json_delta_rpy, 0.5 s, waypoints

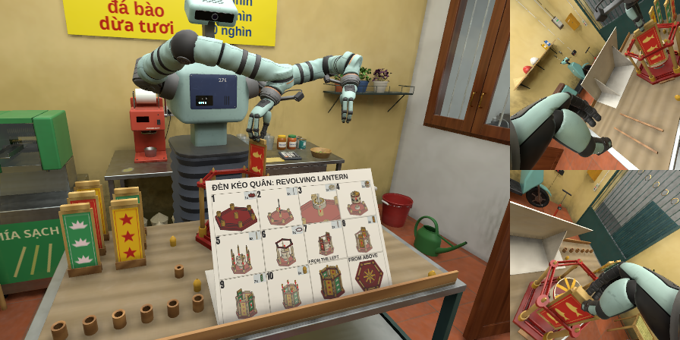R 439 37 308, 2 -3 -100, 40 -92 4, 7, tips 13 29 105, 18 48 105, 4 49 105. L 410 367 350, 0 0 -100, -87 50 0, 29, tips 12 -19 104, 17 -60 106, 3 -60 105. Base. Camera 1237 -321 510, -87 38 -33, 39 92 3

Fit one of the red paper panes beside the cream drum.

{"right": {"position": {"x": 0.0, "y": -0.6, "z": -12.8}, "grip": 0.00, "thumb": {"thumb_x": 0.5, "thumb_y": 11.9, "thumb_z": -4.1}, "index": {"index_x": -0.8, "index_y": -7.4, "index_z": -2.7}, "middle": {"middle_x": 0.1, "middle_y": -4.4, "middle_z": -1.9}}, "left": {"position": {"x": 0.0, "y": -0.2, "z": 0.0}, "rotation": {"roll": 0.0, "pitch": 0.1, "yaw": 0.0}, "thumb": {"thumb_x": 0.1, "thumb_y": 0.2, "thumb_z": 0.0}, "index": {"index_x": 0.0, "index_y": -0.1, "index_z": 0.0}, "middle": {"middle_x": 0.0, "middle_y": 0.7, "middle_z": -0.1}}}
